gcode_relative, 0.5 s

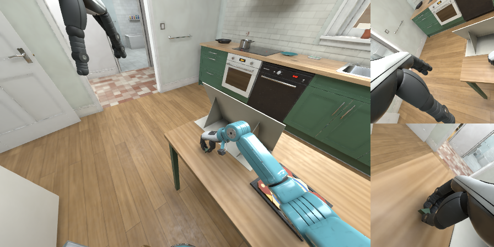R 556 -20 21, 0 0 -100, 60 80 0, 8, tips 15 33 124, 24 58 126, 6 55 125. L 401 236 468, 0 0 -100, -100 0 0, 96, tips 15 12 123, 21 -106 124, 4 -106 125. Base. Camera 154 16 540, 73 14 -67, 19 -98 0

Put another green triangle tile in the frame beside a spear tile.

T1 G91 G1 X-29.2 Y-24.1 Z33.4 A0.0 B-0.1 C1.1 S0.0
T1 M100 (thumb) 0.9 7.3 -2.2
T1 M100 (index) -0.4 -3.5 -1.4
T1 M100 (middle) 0.0 -1.3 -0.9
